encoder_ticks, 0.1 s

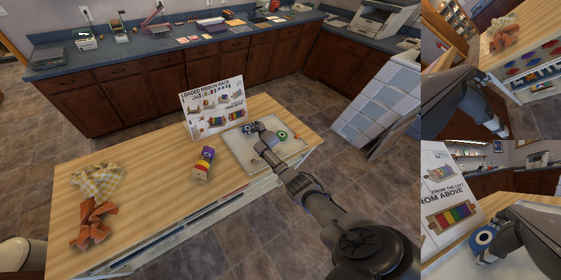R joints 17 36 45 4 -14 93, 552 -692 27, 70 12 -70, 24 -97 7, 64, tips 16 6 127, 24 86 126, 5 82 125, -20 145 97, -44 122 86. L joints -34 50 127 19 -50 37, 352 400 64, 0 0 -100, -100 0 0, 96, tips 15 12 123, 26 -105 124, 5 -106 125, -16 -106 122, -40 -102 103. Torso joints 439. Base. Head -42 52. Camera 216 -50 786, 46 -41 -79, -67 -74 0
2236,2458,2564,2092,1890,3102,64,16,6,127,24,86,126,5,82,125,-20,145,97,-44,122,86,1656,2621,3488,2260,1477,2465,96,15,12,123,26,-105,124,5,-106,125,-16,-106,122,-40,-102,103,439,0,0,2048,1570,2640

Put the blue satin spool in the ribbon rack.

2236,2458,2565,2091,1890,3103,49,16,11,128,23,79,126,5,78,124,-20,146,96,-44,122,85,1656,2621,3488,2260,1477,2466,96,15,12,123,26,-105,124,5,-106,125,-16,-106,122,-40,-102,103,439,0,0,2048,1570,2640
